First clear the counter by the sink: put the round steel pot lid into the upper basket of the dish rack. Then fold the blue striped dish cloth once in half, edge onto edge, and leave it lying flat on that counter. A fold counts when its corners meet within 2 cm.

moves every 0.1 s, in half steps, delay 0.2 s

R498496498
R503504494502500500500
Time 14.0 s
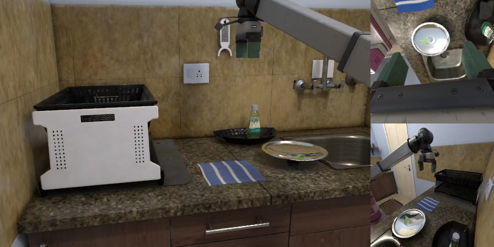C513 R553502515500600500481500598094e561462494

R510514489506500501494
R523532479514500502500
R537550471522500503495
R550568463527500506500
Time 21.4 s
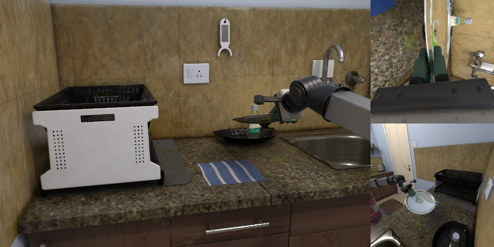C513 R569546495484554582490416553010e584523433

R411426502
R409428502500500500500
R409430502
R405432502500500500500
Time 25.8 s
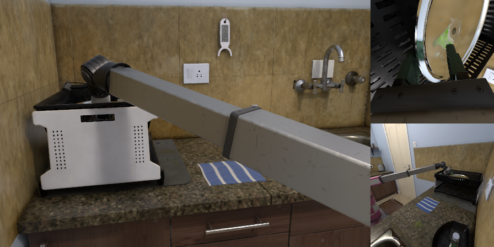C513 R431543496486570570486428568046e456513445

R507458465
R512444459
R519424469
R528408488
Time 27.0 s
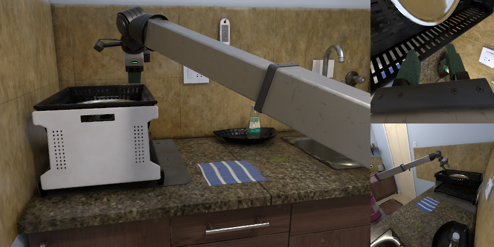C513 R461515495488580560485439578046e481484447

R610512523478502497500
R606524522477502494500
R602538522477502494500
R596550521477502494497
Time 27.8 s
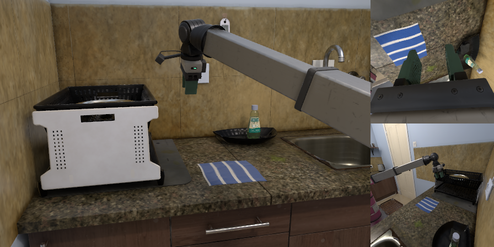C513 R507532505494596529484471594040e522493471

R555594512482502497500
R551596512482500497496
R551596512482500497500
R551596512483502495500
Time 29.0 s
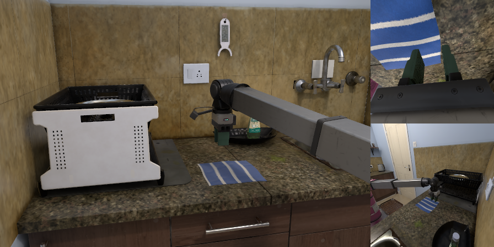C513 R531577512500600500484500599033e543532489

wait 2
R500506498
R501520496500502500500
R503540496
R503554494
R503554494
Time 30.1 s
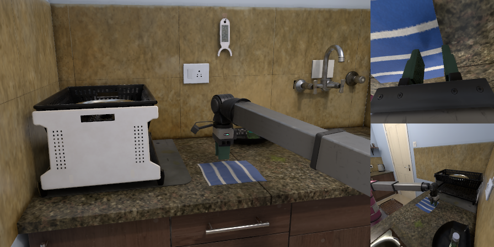C513 R532591511500600500485500599033e543545488

R498518498
R500510498
hold
hold
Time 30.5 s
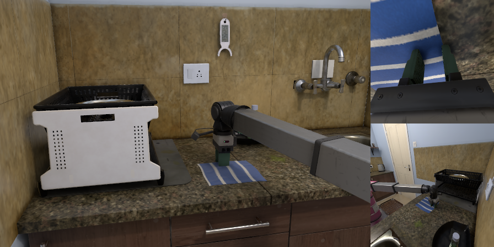C513 R532596511500600500486500599033e544549488

R501506496500500500495
R501504494500500500490
R501502492
R502502490500500500495
R500502490
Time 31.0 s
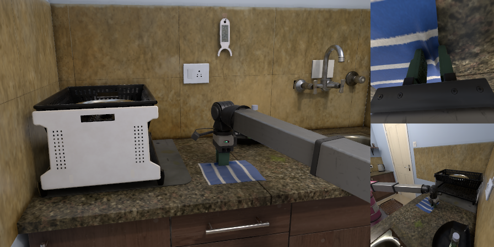C513 R532596511500600500486500599023e544549488

R500502490500500500494
R500502490
R502502490500500500497
R502502490
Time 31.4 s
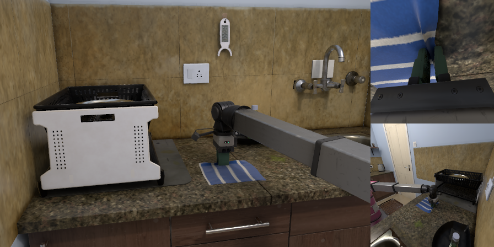C513 R532596509500600500486500599012e544549487

R501502492498500500497
R499502494
R499500494
R499492492502498500500
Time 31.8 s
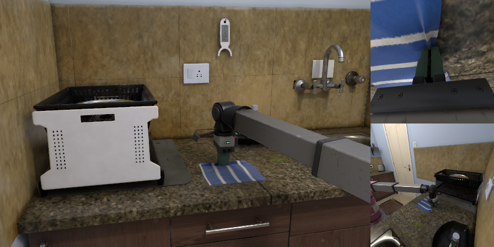C513 R533596508500600500486500599003e544549486

R502478490504498501500
R502460486506500501496
R500452486506500501500
R500456486504500501500
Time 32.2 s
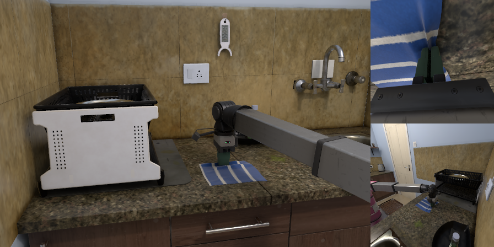C513 R533594507500600502485498599002e545546483

R500464490504500501500
R501478494
hold
hold
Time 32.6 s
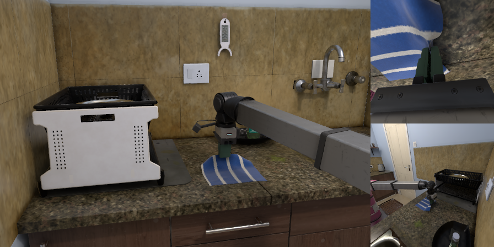C513 R533587505499600505485495599002e545540480

hold
hold
hold
R500492488504500501500
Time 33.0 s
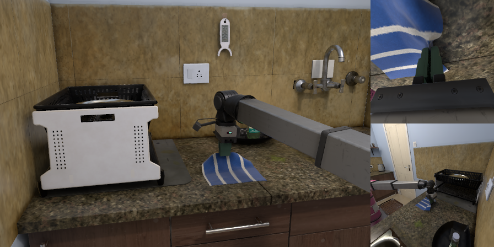C513 R533586505499600505485495599002e545540480

R502486476508500501500
R504478462512500502500
R505472452514500502500
R507474444518500503500
R509482443520500501500
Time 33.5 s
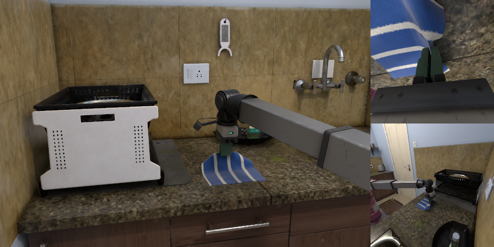C513 R534583499498599511485489598002e547537470

R509496443520500501500
R507508444520500503500
R506518448522500503500
R507524453520500503500
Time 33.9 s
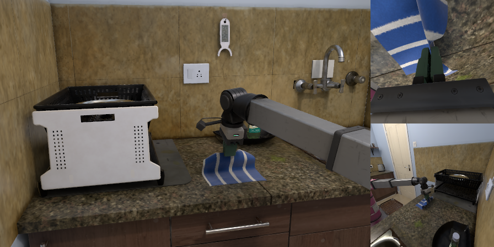C513 R536581488497597525486475596002e550538452

R506528462518500503500
R503530470514500502500
R501528478510500502500
R500522484508500501500
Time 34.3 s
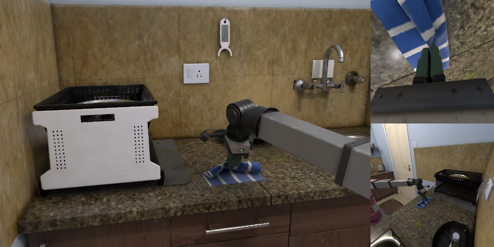C513 R537586479495593536486463592002e552544440

R502510490
hold
hold
hold
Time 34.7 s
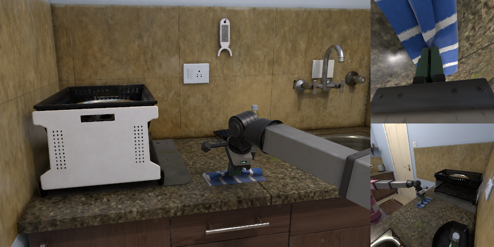C513 R537592476494591542487458590002e553550435

hold
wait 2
R498496498488500498526
R499496496474500496540
R499498494466500495540
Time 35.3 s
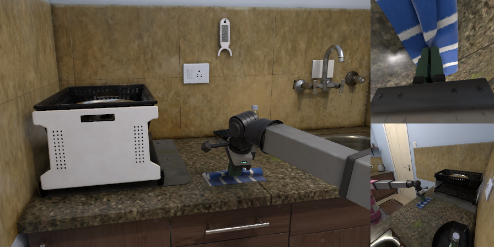C513 R538592476494591541486459590002e553549436

R502500490464500495512
R502504486464500495500
R502510484466500495500
R503512480474500496500
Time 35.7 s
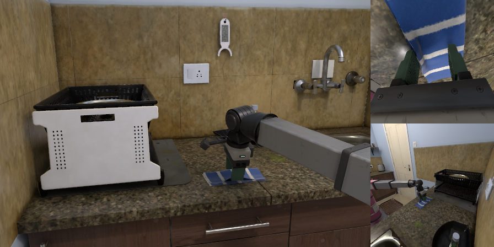C513 R538592475497598518485482597050e551546446

R503510478482500497500
R502504474
R503500470
R504498458
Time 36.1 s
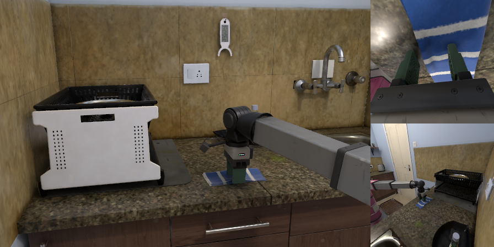C513 R538595471500600502485499599050e551548449

R507494453
R508482451506500501500
R505466454516500502500
R505446452526500504500
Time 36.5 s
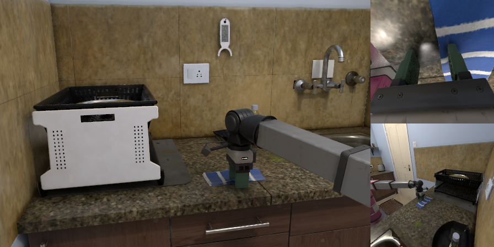C513 R539595464500600501485499599050e552548442

R505432452534500505500
R506424458536500505500
R505422464536500505500
R503422470534500505500
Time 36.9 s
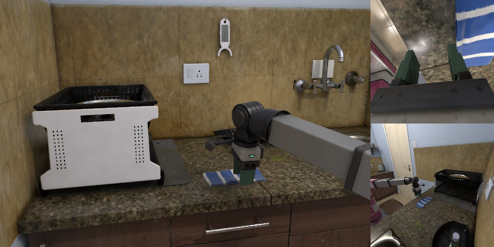C513 R541585454497598517485482597050e555540425

R502428476530500505500
R500446484522500503500
R500466488514500502500
R501482494508500501500
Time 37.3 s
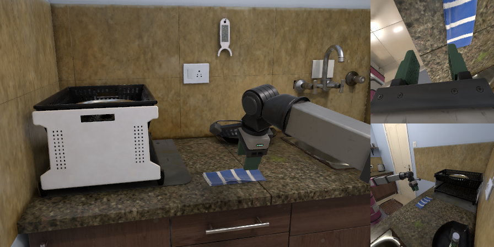C513 R542568447493590542487457589050e559529406

R501492496
hold
hold
hold
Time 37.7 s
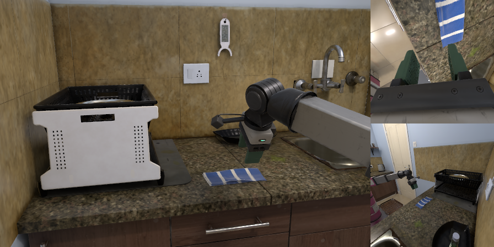C513 R542565446493588546487453587050e559528404

hold
hold
hold
hold
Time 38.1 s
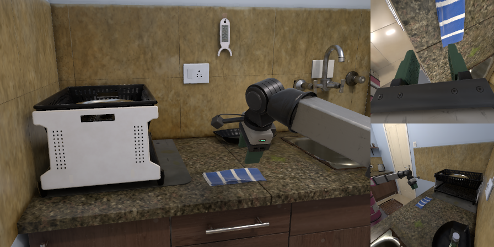C513 R542565446493588546487453587050e559528404

hold
hold
hold
hold
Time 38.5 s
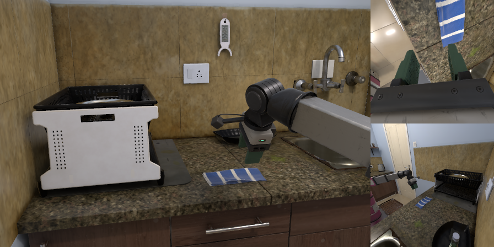C513 R542565446493588546487453587050e559528404

done
